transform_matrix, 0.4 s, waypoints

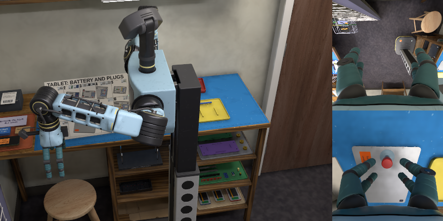R -33 -493 893, 0 0 -100, -100 -5 0, 50, tips 19 -33 131, 19 33 131, -19 33 131, -19 -32 131. L 387 409 1341, 0 0 -100, 0 -100 0, 112, tips 19 66 131, 19 -66 131, -19 -66 131, -19 66 131. Base. Camera 207 1409 2227, -13 -80 -59, -99 16 1
right matrix: 0.049 -0.999 0.000 -0.033 -0.999 -0.049 0.001 -0.493 -0.001 0.000 -1.000 0.893; gripper: 0.050; thumb: 0.019 -0.033 0.131; index: 0.019 0.033 0.131; middle: -0.019 0.033 0.131; ring: -0.019 -0.032 0.131
left matrix: 1.000 0.000 -0.002 0.387 0.000 -1.000 -0.001 0.409 -0.002 0.001 -1.000 1.341; gripper: 0.112; thumb: 0.019 0.066 0.131; index: 0.019 -0.066 0.131; middle: -0.019 -0.066 0.131; ring: -0.019 0.066 0.131
base: 0.000 0.000 0.000

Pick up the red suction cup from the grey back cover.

right matrix: 0.049 -0.999 0.000 -0.033 -0.999 -0.049 0.000 -0.494 0.000 0.000 -1.000 0.882; gripper: 0.049; index: 0.019 0.034 0.131; ring: -0.019 -0.033 0.131
left matrix: 1.000 0.000 -0.001 0.387 0.000 -1.000 -0.001 0.409 -0.001 0.001 -1.000 1.341
